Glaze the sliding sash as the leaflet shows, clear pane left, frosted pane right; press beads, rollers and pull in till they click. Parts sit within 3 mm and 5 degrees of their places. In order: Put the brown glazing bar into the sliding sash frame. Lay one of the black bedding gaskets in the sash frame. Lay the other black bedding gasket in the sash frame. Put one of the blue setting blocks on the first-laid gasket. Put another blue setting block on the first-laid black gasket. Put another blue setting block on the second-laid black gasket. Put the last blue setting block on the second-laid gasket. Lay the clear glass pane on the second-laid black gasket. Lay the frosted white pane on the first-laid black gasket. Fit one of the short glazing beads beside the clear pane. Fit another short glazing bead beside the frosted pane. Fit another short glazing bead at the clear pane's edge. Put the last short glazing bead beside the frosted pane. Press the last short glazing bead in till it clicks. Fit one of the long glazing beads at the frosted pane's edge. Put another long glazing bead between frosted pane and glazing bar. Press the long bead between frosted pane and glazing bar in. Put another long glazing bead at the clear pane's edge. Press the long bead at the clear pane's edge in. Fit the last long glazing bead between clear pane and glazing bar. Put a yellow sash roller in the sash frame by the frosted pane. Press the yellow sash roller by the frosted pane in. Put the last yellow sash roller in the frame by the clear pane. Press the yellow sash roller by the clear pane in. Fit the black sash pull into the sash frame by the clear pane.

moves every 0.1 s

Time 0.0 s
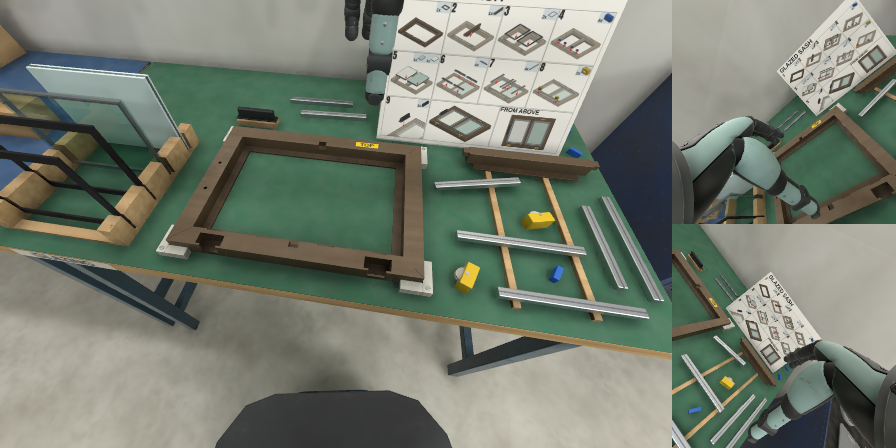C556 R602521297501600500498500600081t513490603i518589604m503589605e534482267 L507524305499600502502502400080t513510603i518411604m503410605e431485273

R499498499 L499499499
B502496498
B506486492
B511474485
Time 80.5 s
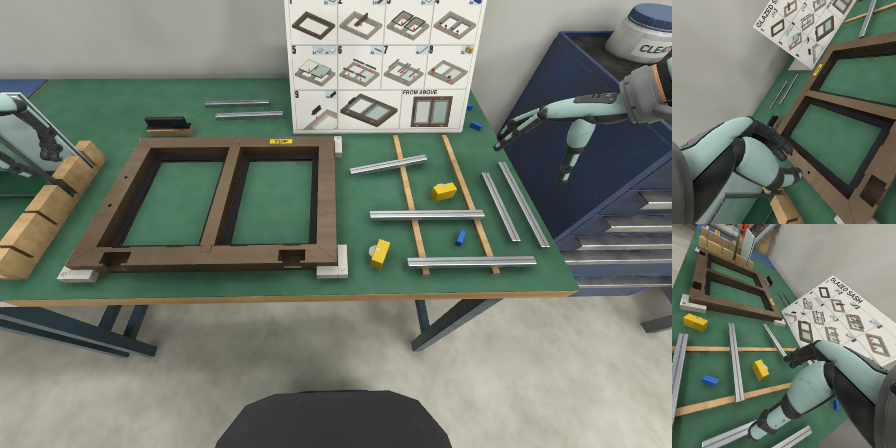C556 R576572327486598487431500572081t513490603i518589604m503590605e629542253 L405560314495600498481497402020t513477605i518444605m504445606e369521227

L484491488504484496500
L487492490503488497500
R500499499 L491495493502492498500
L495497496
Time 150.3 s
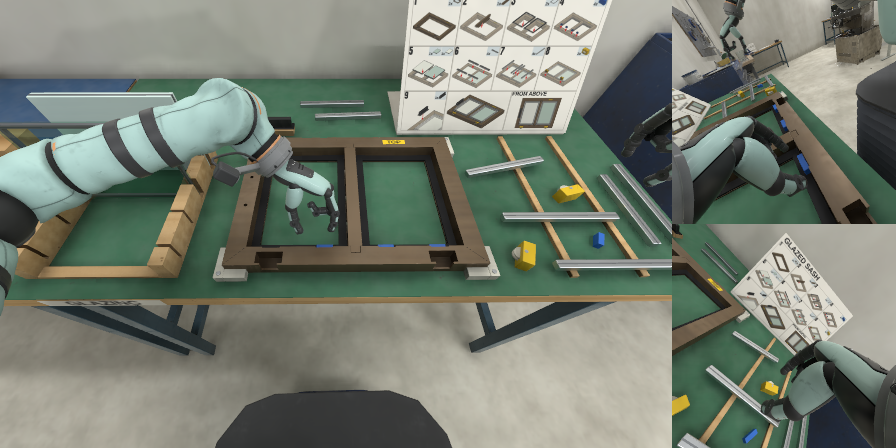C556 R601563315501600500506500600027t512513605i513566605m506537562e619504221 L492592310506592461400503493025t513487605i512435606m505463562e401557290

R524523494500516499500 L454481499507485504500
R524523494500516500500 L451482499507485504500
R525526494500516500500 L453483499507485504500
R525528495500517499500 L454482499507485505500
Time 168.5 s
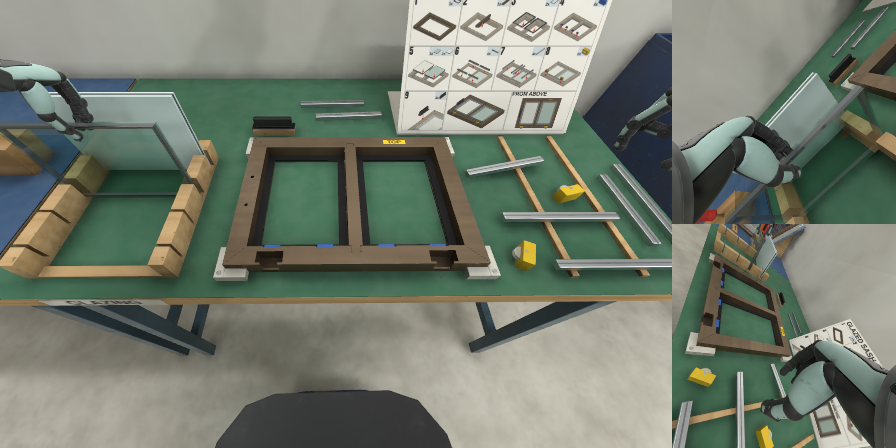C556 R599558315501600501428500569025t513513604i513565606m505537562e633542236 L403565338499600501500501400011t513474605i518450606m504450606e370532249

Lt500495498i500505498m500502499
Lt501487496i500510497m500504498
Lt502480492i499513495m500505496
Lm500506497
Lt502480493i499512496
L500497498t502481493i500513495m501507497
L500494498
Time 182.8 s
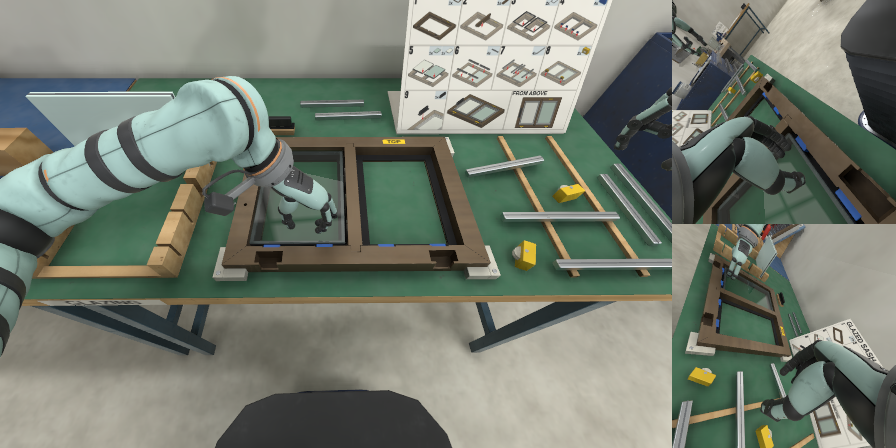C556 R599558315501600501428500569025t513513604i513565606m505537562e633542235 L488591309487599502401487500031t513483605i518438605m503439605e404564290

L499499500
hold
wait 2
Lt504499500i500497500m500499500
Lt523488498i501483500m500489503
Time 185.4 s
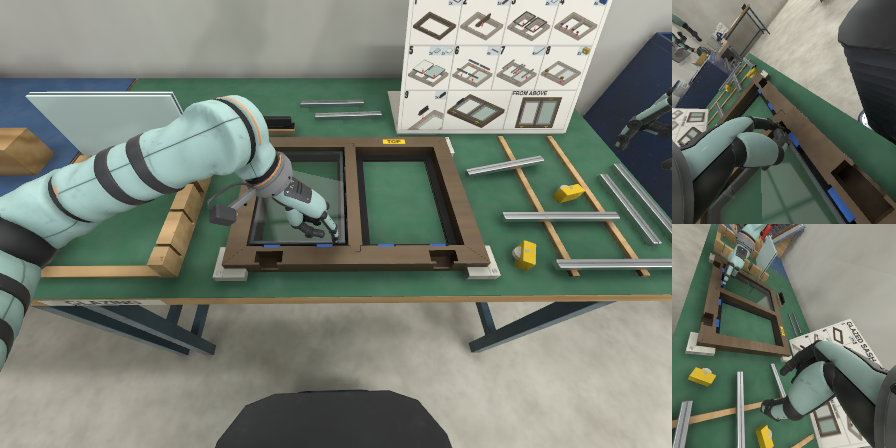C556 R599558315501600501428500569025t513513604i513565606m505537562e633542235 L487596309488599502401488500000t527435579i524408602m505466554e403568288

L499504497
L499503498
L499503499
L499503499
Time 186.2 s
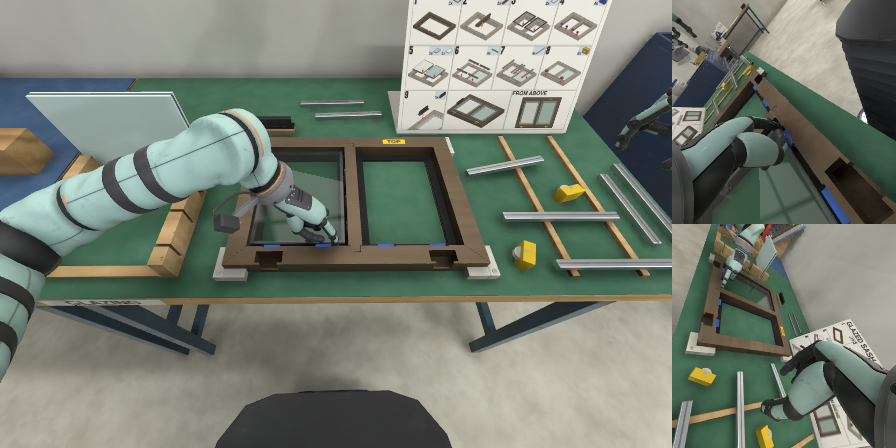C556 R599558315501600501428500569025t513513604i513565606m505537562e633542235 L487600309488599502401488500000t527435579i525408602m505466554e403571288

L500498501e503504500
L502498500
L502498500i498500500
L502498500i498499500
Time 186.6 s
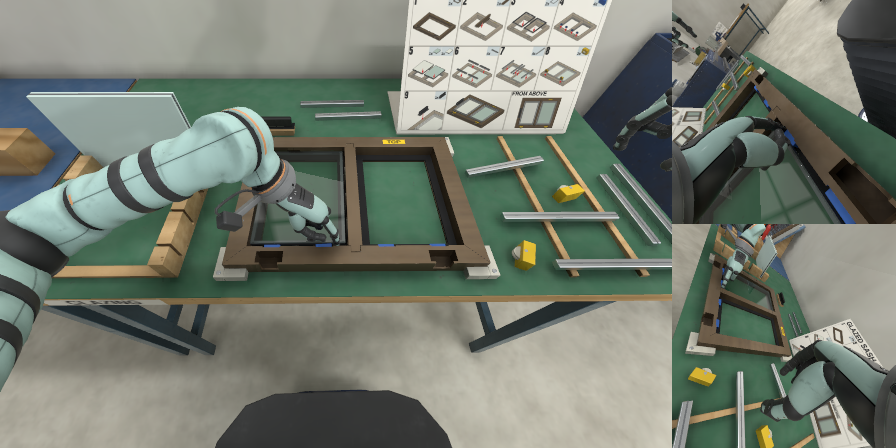C556 R599558315501600501428500569025t513513604i513565606m505537562e633542236 L488600310488599502401488500000t527435579i525409602m505466554e404572288

L502498499
L502499499i497497499
L502499500
hold
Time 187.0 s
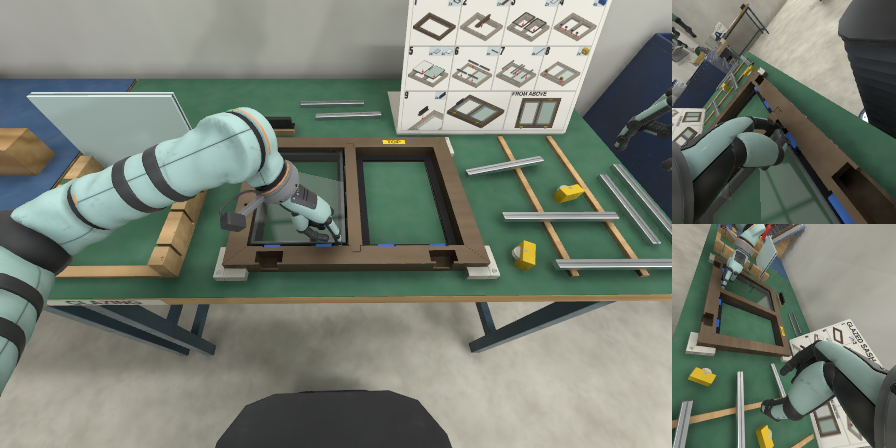C556 R599558315501600501428500569025t513513604i513565606m505537562e633542236 L489600310488599502401488500000t527435579i525409603m505466554e405572289

Li497496499
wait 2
Li497496498
hold
L501498500
L502498499i497497499
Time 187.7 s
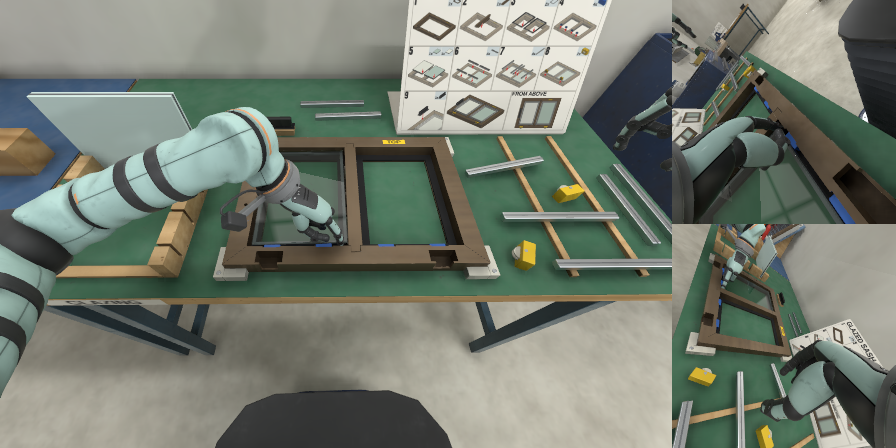C556 R599558315501600501428500569025t513513604i513565606m505537562e633542236 L489600310488599502401488500000t527435579i525407602m505466554e406572289

L502499500i497498499
L502498500
L501498500
hold
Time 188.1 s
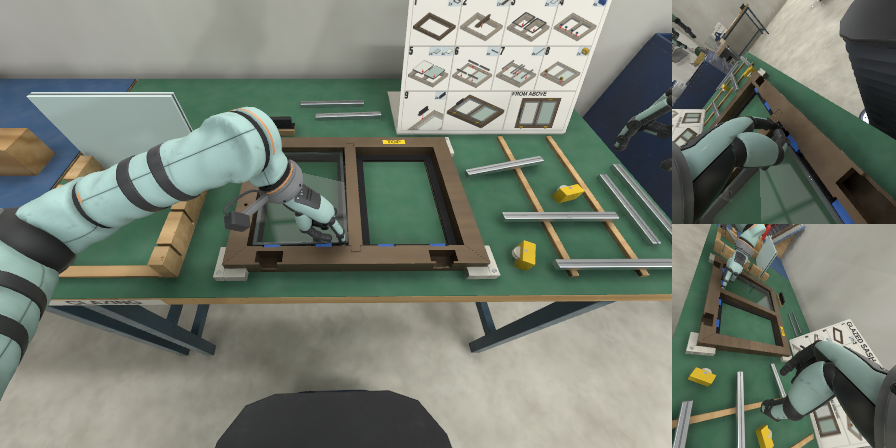C556 R599558315501600501428500569025t513513604i513565606m505537562e633542236 L490600310488599502401488500000t527435579i524408602m505466554e406571289

hold
L498499498
L497499496
L497495497
L498490498
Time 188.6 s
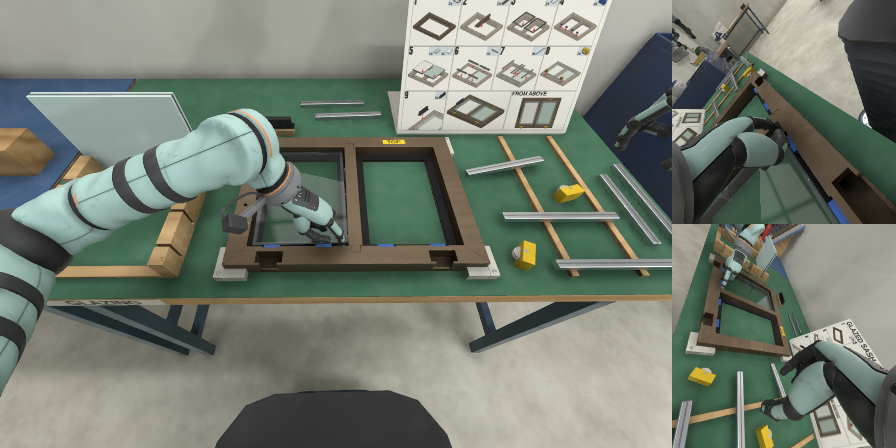C556 R599558315501600501428500569025t513513604i513565606m505537562e633542235 L489599309488599502401488500000t527435579i522406601m505466554e405571289

L498485500
L498482501i501502501
L497482500i502502501
L496484499i502502501
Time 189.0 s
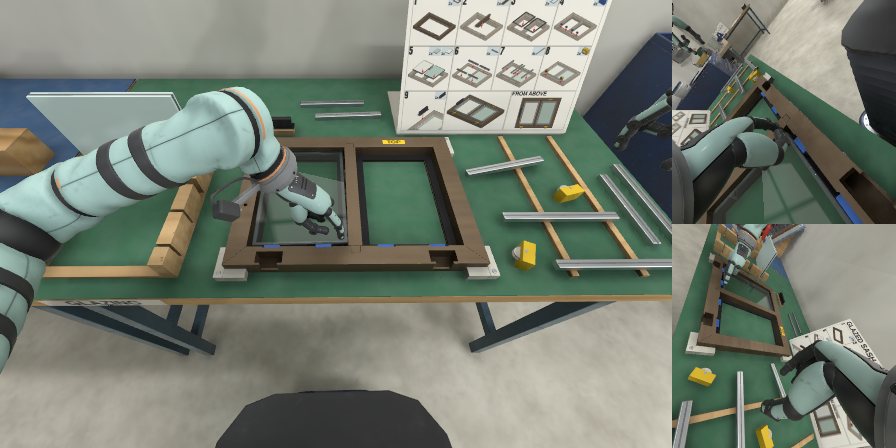C556 R599558315501600501428500569025t513513604i513565606m505537562e633542235 L489593309488599502401488500000t527435579i523406601m505466554e405566290

L497490499
hold
hold
hold
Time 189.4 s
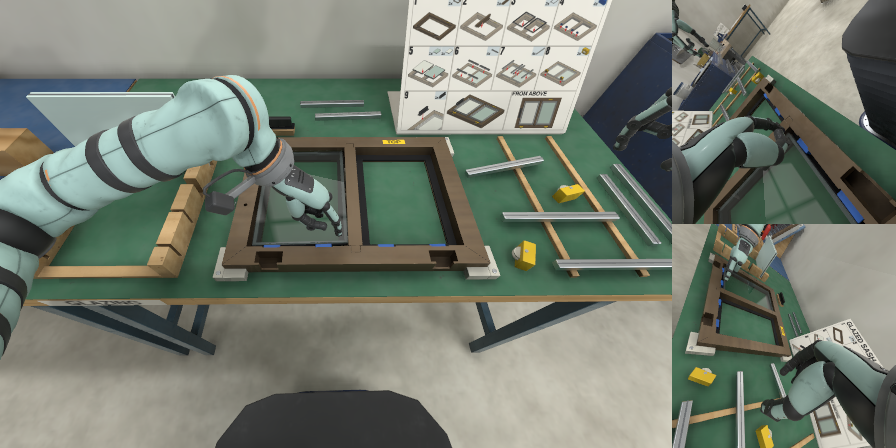C556 R599558315501600501428500569025t513513604i513565606m505537562e633542235 L488590309488599502401488500000t527435579i524407602m505466554e404564290

B502497500
B506489500
B513477500
L504499501500500500500 B519466500
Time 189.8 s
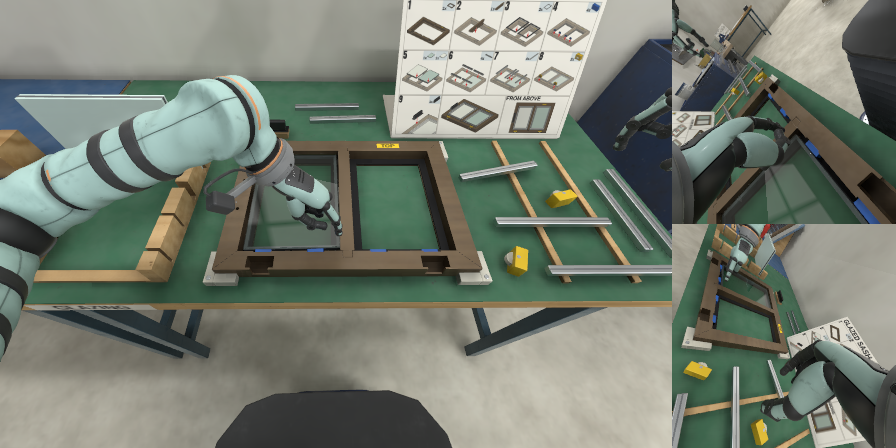C556 R600557315502600501428500569025t513513604i513565606m505537562e633542236 L489590310489599502401489500000t527435579i524407602m505466554e405565291

B524458500
B528452500
B530449500
B529449500
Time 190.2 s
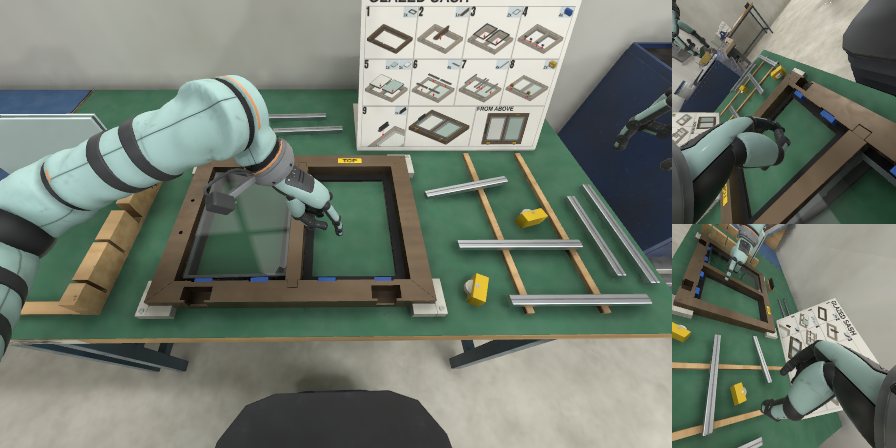C556 R599558315501600501428500569025t513513604i513565606m505537562e630542234 L488590309488599502401488500000t527435579i524407602m505466554e401565288

B527452500
B523459500
B518468500
B512479500
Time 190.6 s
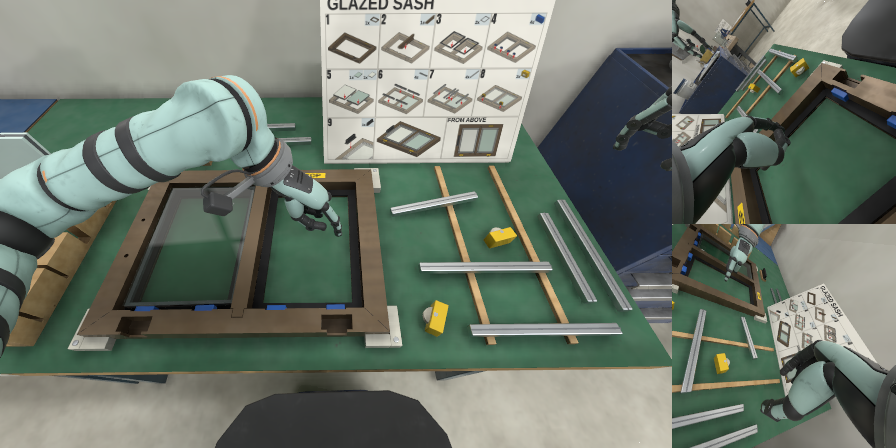C556 R598558314501600501428500569025t513513604i513565606m505537562e630542234 L487590309488599502401488500000t527435579i524407602m505466554e401564288

B506491500
hold
hold
hold
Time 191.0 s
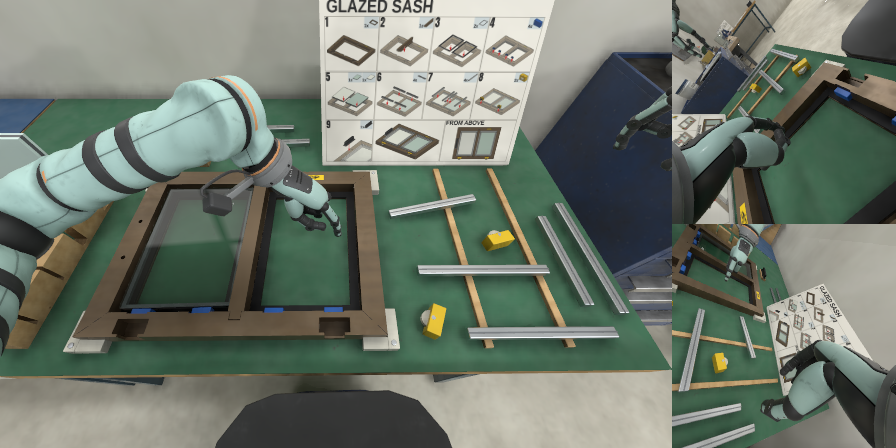C556 R599557315501600501428500569025t513513604i513565606m505537562e634542236 L488590309489599502401489500000t527435579i524407602m505466554e405565290

hold
hold
hold
hold
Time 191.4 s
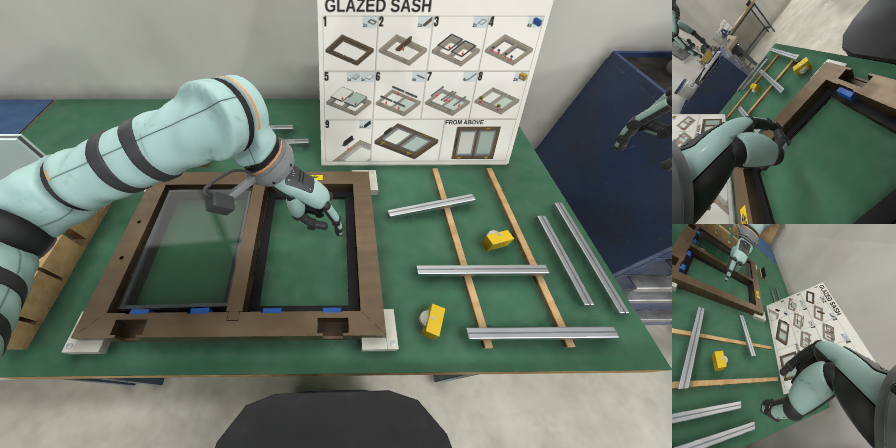C556 R599558315501600501428500569025t513513604i513565606m505537562e633542235 L488590309488599502401488500000t527435579i524407602m505466554e404564290

hold
hold
hold
Lt500504506i499501501m500501503
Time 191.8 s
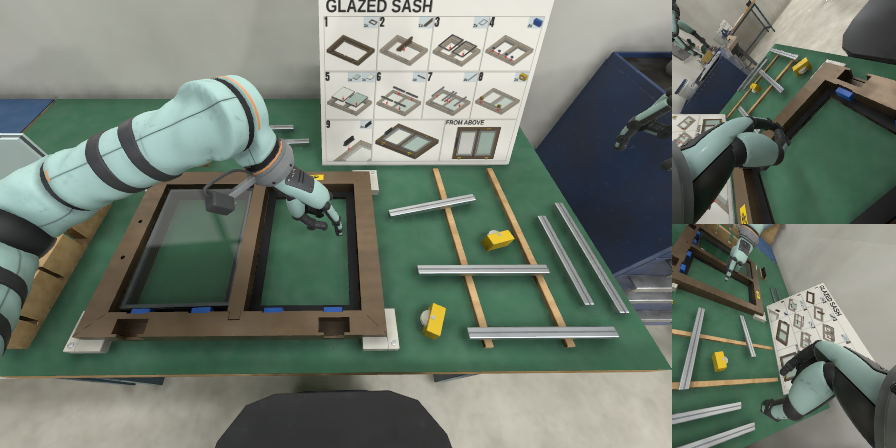C556 R599558315501600501428500569025t513513604i513565606m505537562e633542235 L488590309488599502401488500000t527435579i524407602m505466554e404565290

Lt498520518i497502501m500502516
Lt492549527i495503502m499481543
Lt490560521i495503502m499454548
Lt488555508m499445534
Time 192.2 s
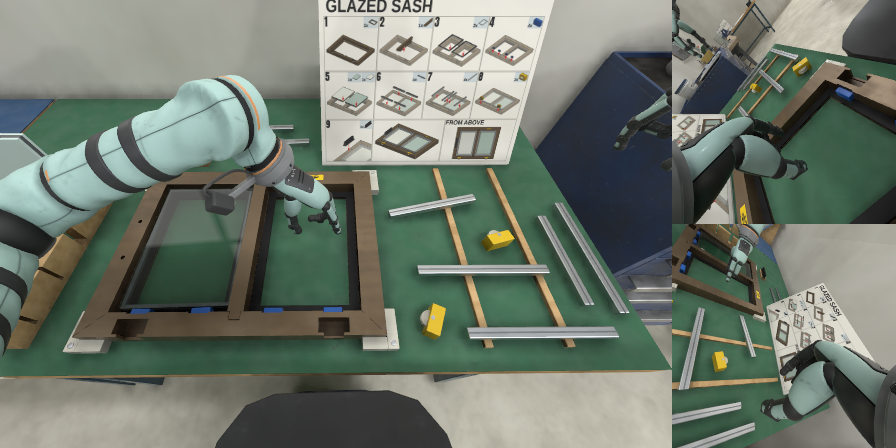C556 R599558315501600501428500569025t513513604i513565606m505537562e633542235 L488590309488599502401488500029t522473606i519409604m504453594e404565290

Lt491537497m500458511
Lm500479500
hold
Lt499504499
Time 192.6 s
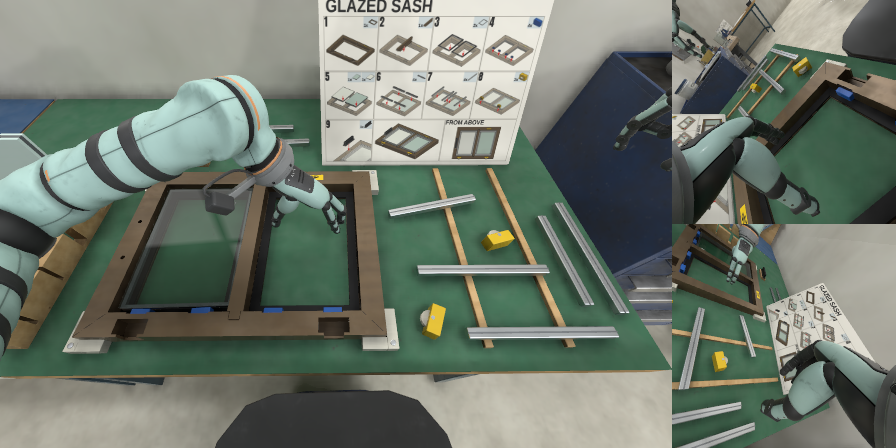C556 R599558315501600501428500569025t513513604i513565606m505537562e633542235 L488590309488599502401488500080t513511603i518411604m504410605e404565290

hold
hold
L498487499
L498473499500499499500
L499461499500494498500
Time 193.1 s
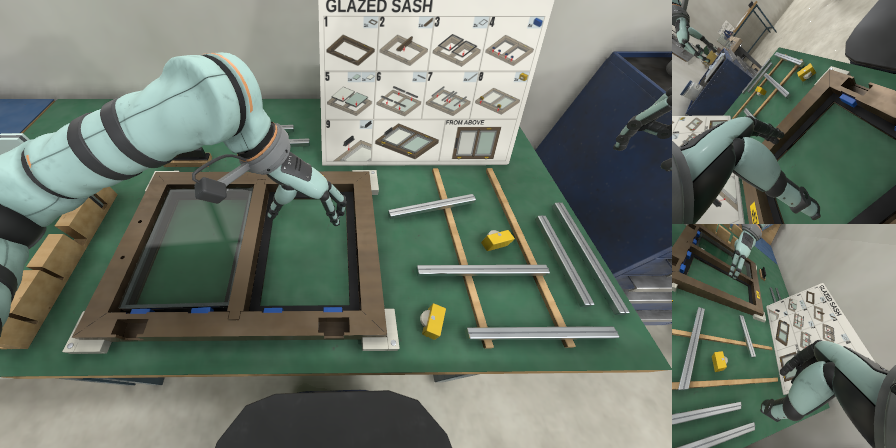C556 R599558315501600501428500569025t513513604i513565606m505537562e633542235 L488583309489599502401489498080t512511603i518411604m504410605e404560291

L499453499501488496500
L499452500501485495500
L496455500500483494500
L487461502500482495500e487479492
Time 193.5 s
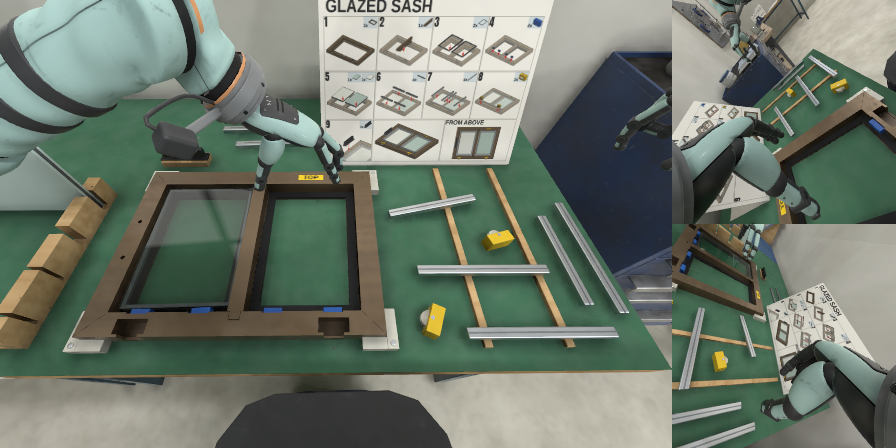C556 R599558315501600501428500569025t513513604i513565606m505537562e633542235 L487563310496600501404497474080t512511603i518411604m504410605e401547291

L476467503501482496500t500493501i500503501m500503500
L465474504501483496500t500487501i500508501m500509500
L456481504500483497500t500484501i500511501m500512500
L451488505500484499500t500487500i500512500m500512500
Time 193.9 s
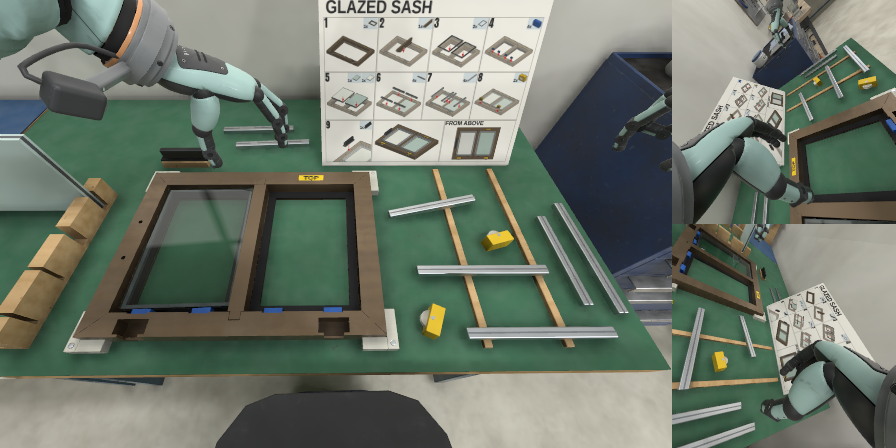C556 R599558315501600501428500569025t513513604i513565606m505537562e633542235 L474554312501600501412502452068t513499604i518419606m504418605e389540281

L448494505500485500500t500488500i500511500m500512500
L445498506500486500500t500488500i500511500m500512500
L444501507500486501500t500492500i500511500m500512500
L445501507500486501500t500497500i500500499m499500500
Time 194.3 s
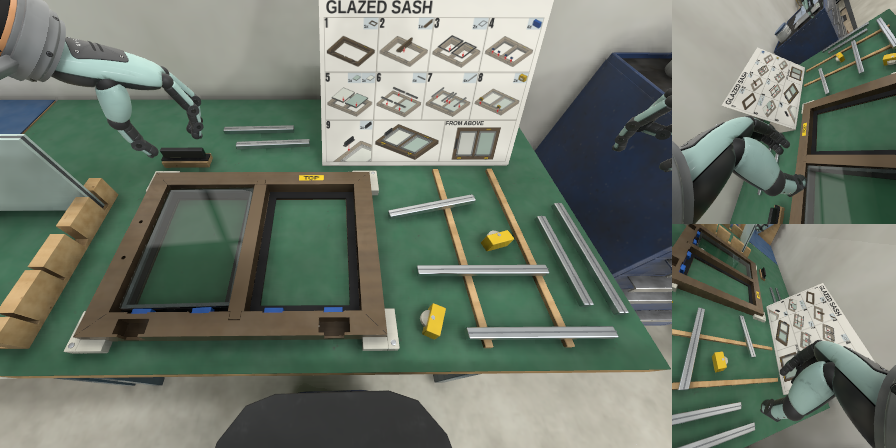C556 R599558315501600501428500569025t513513604i513565606m505537562e633542236 L448553316501600502427502431038t513485604i518434606m504434605e375537264

L446499507500487501500t501492499i500503499m500501499
L445499507500487501500t500501500i500501500m500501500
L445499507500486501500t500495500i500507500m500505500
L445498506500486501500t500502500i500501500m500501500
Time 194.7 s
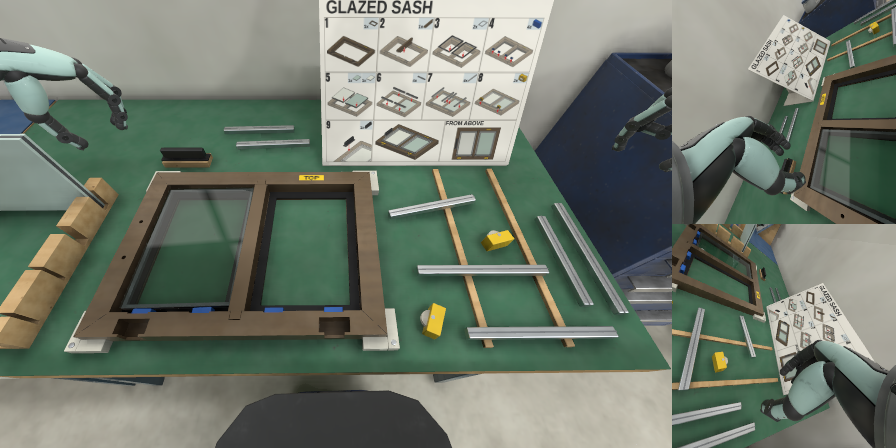C556 R599558315501600501428500569025t513513604i513565606m505537562e633542236 L424553320501600502443502418033t513482604i518437605m503435605e369532246

L445498506500487501500t500499500i500501500m500501500
L446498506500486501500t500502500i500500501m500502500
L446498506500486500500i500501500
L446500506500486500500i500501500
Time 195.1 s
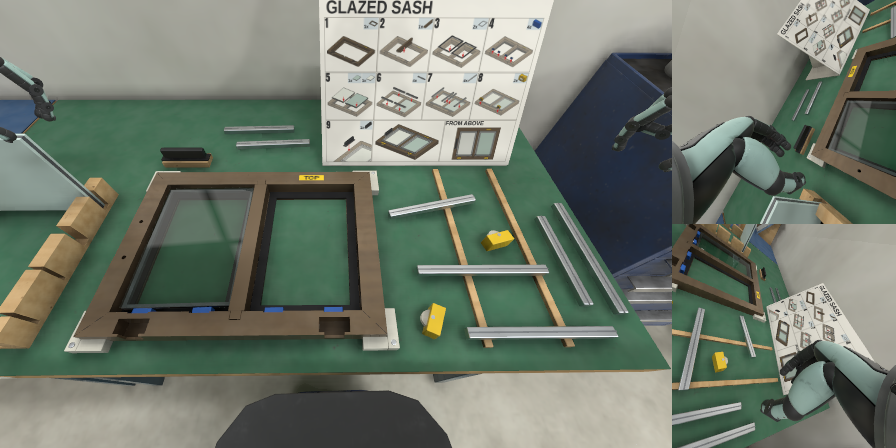C556 R599558315501600501428500569025t513513604i513565606m505537562e633542236 L400552324501600502462502408034t513483604i518437605m503437605e368525235

L446502505500486501500
L447502506500487501500
L447501507500487501500
L447501507500486501500
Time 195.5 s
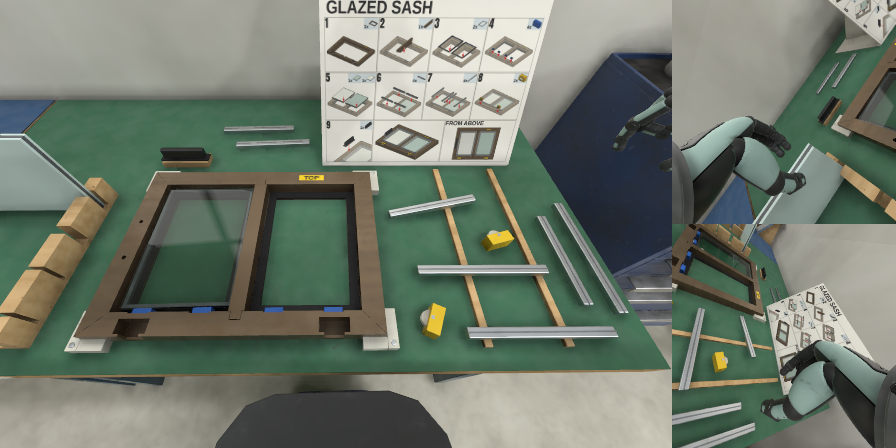C556 R599558315501600501428500569025t513513604i513565606m505537562e633542236 L376553328501600502481502402034t513484604i518437605m503437605e369524233

L450502506500486501500
L457504505500488501500
L466507505500490501500
L477511504500494501500
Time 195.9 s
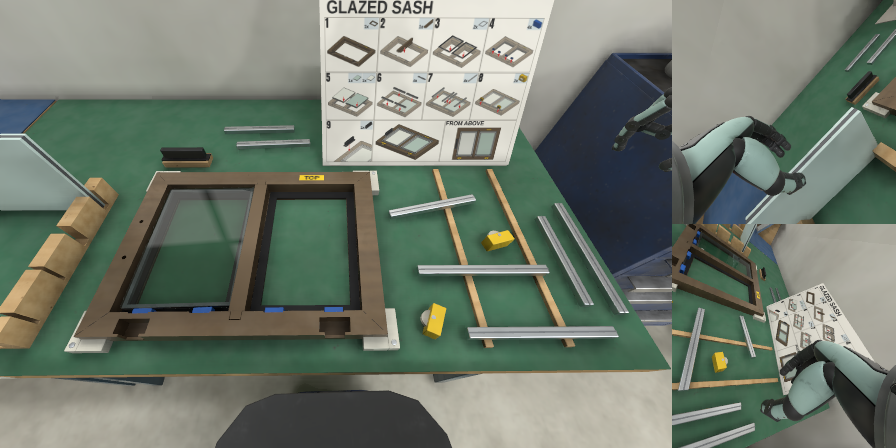C556 R599558315501600501428500569025t513513604i513565606m505537562e633542236 L360555330500600502497502400034t513484604i518437605m503437605e368528237

L487512502500497501500
L495507501
L500501500
hold
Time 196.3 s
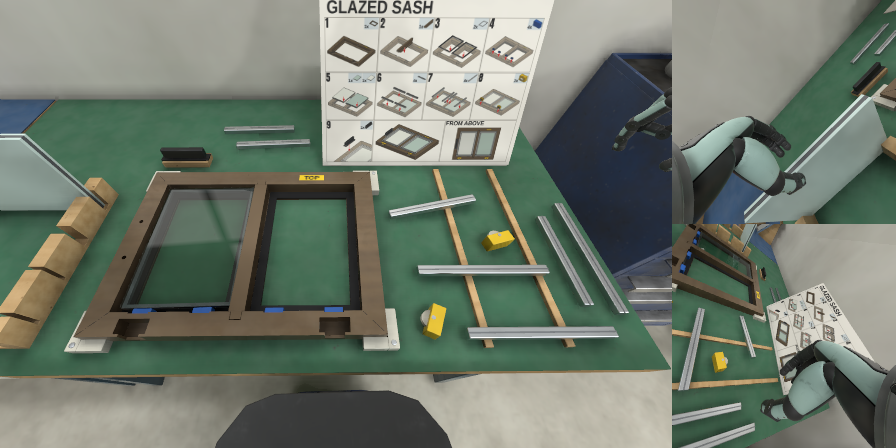C556 R599558315501600501428500569025t513513604i513565606m505537562e633542236 L356558331499600501500501400034t513484604i518437605m503437605e368530238

hold
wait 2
L501499499
L502499499
hold
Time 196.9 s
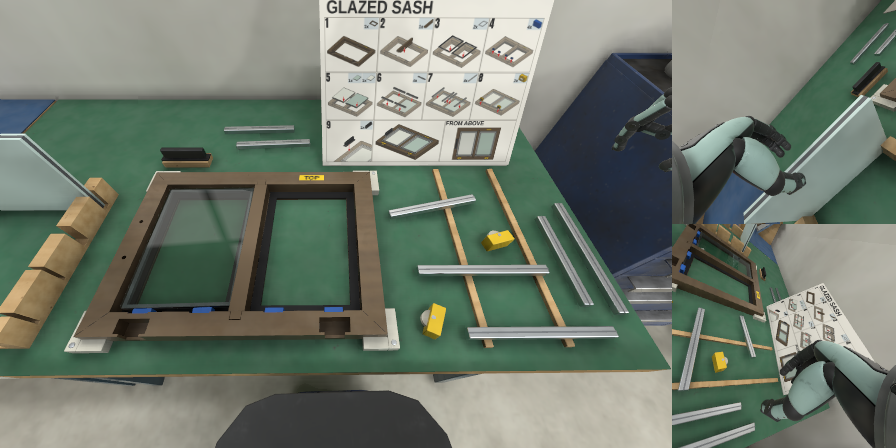C556 R599558315501600501428500569025t513513604i513565606m505537562e633542236 L356559331499600501500501400034t513484604i518437605m503437605e368530238

hold
hold
L501505499500499501500
L502512499
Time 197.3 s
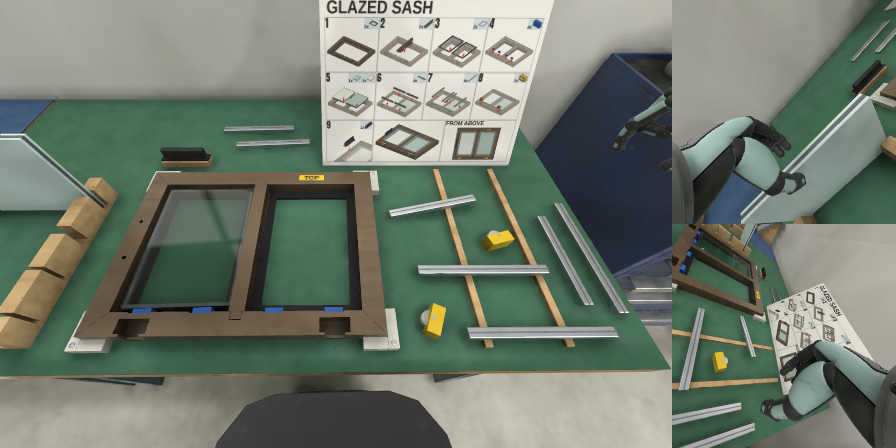C556 R599558315501600501428500569025t513513604i513565606m505537562e633542236 L357561331498600501500501400034t513484604i518437605m503437605e368530237

L502513498
L502511498500500501500t500498500i500503500m500503500
L501505498500500500500t500496500i500505500m500505500
L501500498501500498500t500496500i500505500m500505500
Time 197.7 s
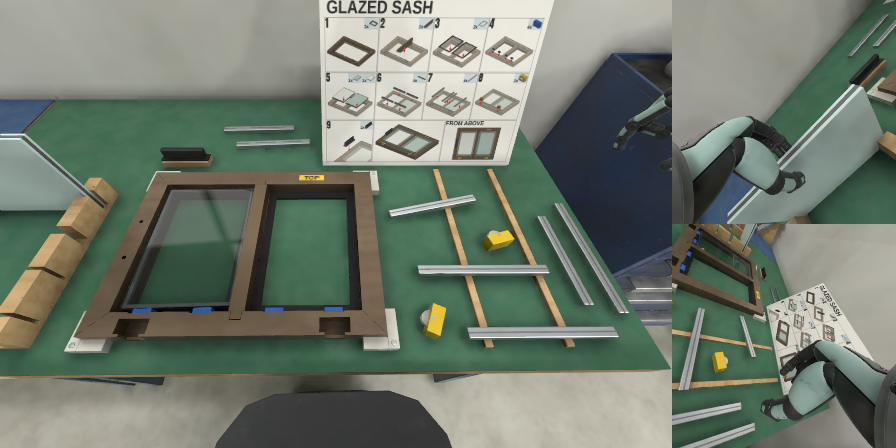C556 R599558315501600501428500569025t513513604i513565606m505537562e633542236 L357565331498600501500501400030t513482604i518440605m503440605e368529236

Lt500496500i500505500m500505500
Lt500496500i500505500m500505500
L500499499t500496500i500505500m500505500
Lt500496500i500505500m500505500
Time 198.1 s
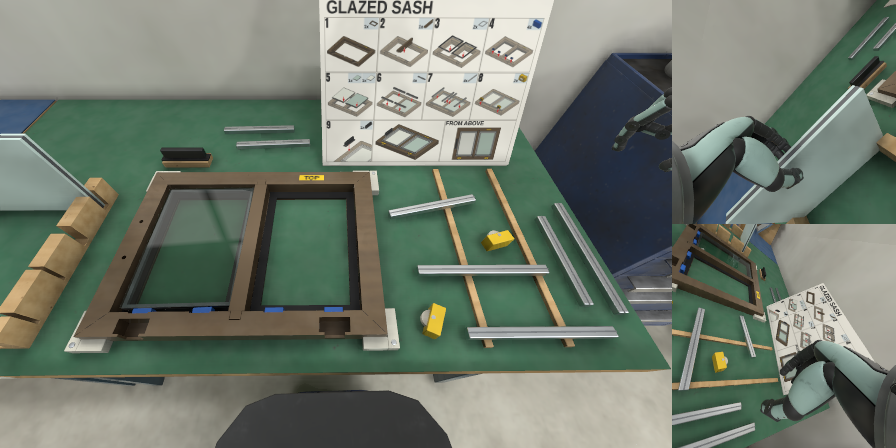C556 R599558315501600501428500569025t513513604i513565606m505537562e633542236 L357565331499600502500502400018t513477604i518446605m503446605e368529236

Lt500496500i500505500m500505500
Lt500496500i500505500m500505500
Lt500496500i500505500m500505500
Lt499500500i500503500m500501500
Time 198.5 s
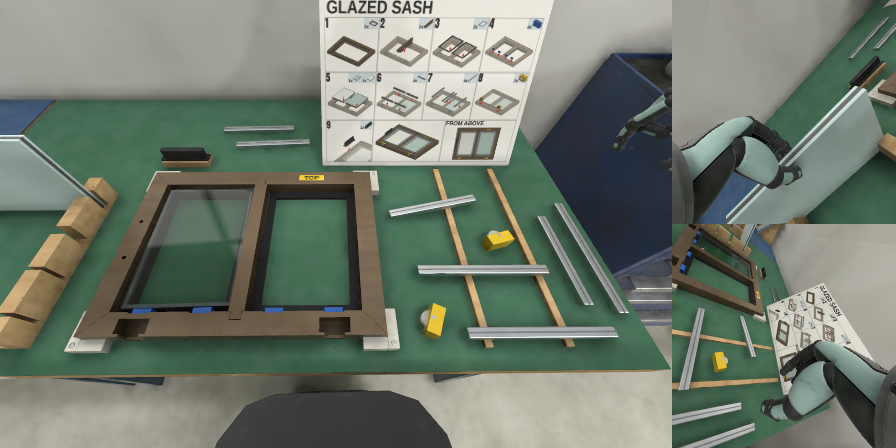C556 R599558315501600501428500569025t513513604i513565606m505537562e633542236 L357565331499600502500502400011t513475605i518451606m503451606e368529236

Lt500493498i500505498m500502499
Lt501486495i499509496m500504497
Lt502481493i499512495m500506497
Li499511495
L500498498t502482493i499512495m501507497
Lt502482494
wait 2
L499498498
L499497498
L500495498
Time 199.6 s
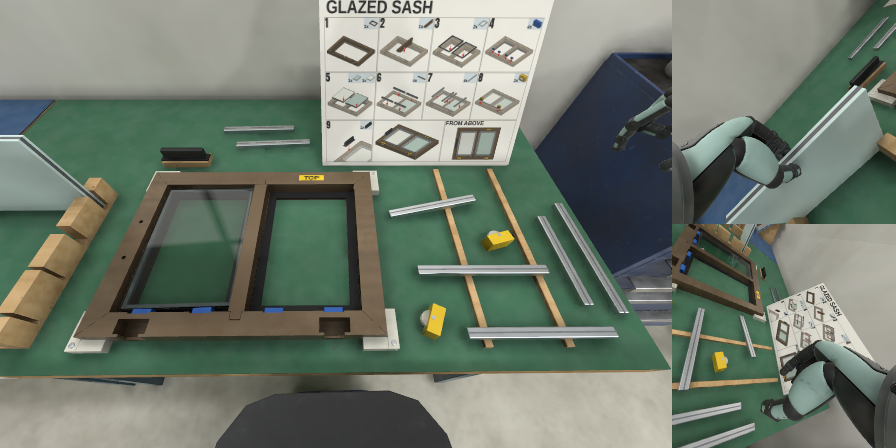C556 R599558315501600501428500569025t513513604i513565606m505537562e633542236 L357565331499600502500502400009t513473604i517452605m504451605e368529236

L500493499
L500488498
L502482497
L504476497500500500500
